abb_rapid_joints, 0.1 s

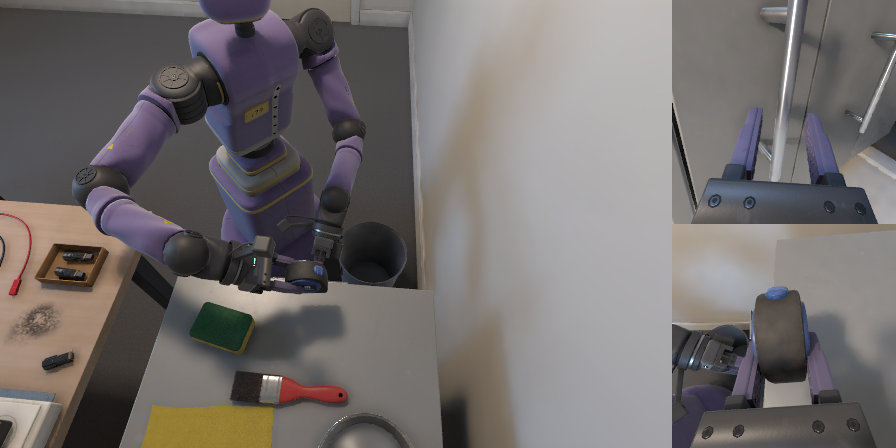R joints 92 67 -73 89 -58 46 -44, 513 -204 230, 54 67 -51, 78 -63 0, 32. L joints 50 4 -54 80 -144 44 -90, 462 -134 45, 44 -69 -57, -40 42 -81, 35. Torso joints 130. Camera 749 -319 799, -41 35 -84, 64 76 0
T_ROB_R: MoveAbsJ [92.0,67.4,-72.9,89.0,-57.9,46.1,-44.3], vmax, fine, tool0;
T_ROB_R: g_MoveTo 31.8;
T_ROB_L: MoveAbsJ [50.2,4.2,-54.3,80.5,-143.7,43.7,-89.9], vmax, fine, tool0;
T_ROB_L: g_MoveTo 35.0;
Set_torso [130.0];

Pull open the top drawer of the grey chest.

T_ROB_R: MoveAbsJ [92.0,67.5,-72.8,89.0,-57.7,46.1,-44.4], vmax, fine, tool0;
T_ROB_R: g_MoveTo 0.0;
T_ROB_L: MoveAbsJ [51.1,1.9,-54.9,75.5,-143.5,41.2,-91.0], vmax, fine, tool0;
